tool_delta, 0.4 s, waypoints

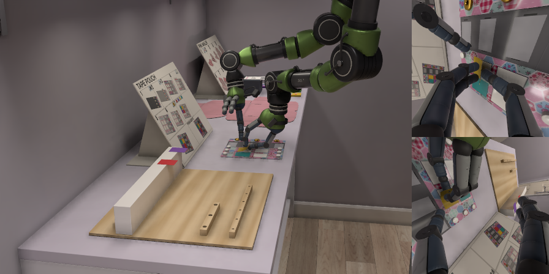R 85 468 1667, -9 59 -80, -33 -78 -53, 126, tips 0 -75 146, 12 74 147, -12 74 147. L 133 537 1654, -65 74 14, 73 67 -16, 2, tips 0 9 145, 12 -10 148, -12 -9 146. Base. Camera 562, -1 29 96, 100 3 0

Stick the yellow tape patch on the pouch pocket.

R506515534500500500499t500500500i500500499m500499500 L500500500t500501500i500501500m500499501 B500500500
